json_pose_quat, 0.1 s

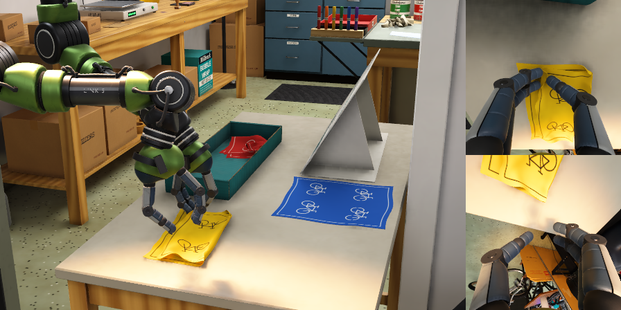R 554 -140 111, 37 -2 -93, 78 55 30, 31, tips 0 -25 145, 12 24 147, -12 23 147. L 473 109 22, 3 0 -100, 100 -2 3, 7, tips 0 13 145, 12 -9 147, -12 -11 147. Base. Camera 1006 -1127 621, -32 89 -34, 94 33 -1
{"right": {"position": [0.554, -0.140, 0.111], "rotation": [0.171, 0.468, 0.863, 0.081], "gripper": 0.031, "thumb": [0.000, -0.025, 0.145], "index": [0.012, 0.024, 0.147], "middle": [-0.012, 0.023, 0.147]}, "left": {"position": [0.473, 0.109, 0.022], "rotation": [0.011, 0.713, 0.701, 0.008], "gripper": 0.007, "thumb": [0.000, 0.013, 0.145], "index": [0.012, -0.009, 0.147], "middle": [-0.012, -0.011, 0.147]}, "base": [0.000, 0.000, 0.000]}

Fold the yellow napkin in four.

{"right": {"gripper": 0.032, "middle": [-0.012, 0.024, 0.147]}, "left": {"gripper": 0.000, "thumb": [0.000, 0.009, 0.146], "index": [0.012, -0.003, 0.147], "middle": [-0.012, -0.006, 0.147]}}
